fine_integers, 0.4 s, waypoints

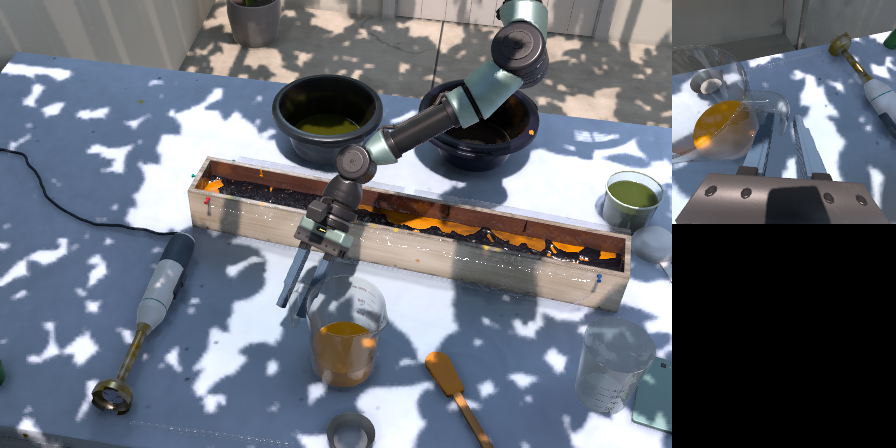R 616 -272 81, 69 -28 -67, -40 -92 -2, 28. Camera 1489 -66 1143, -70 -11 -70, -17 98 1
61569,-27220,8058,26837,-5759,12042,2761

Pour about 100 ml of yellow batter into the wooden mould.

62457,-27557,7097,26836,-5752,12058,2761
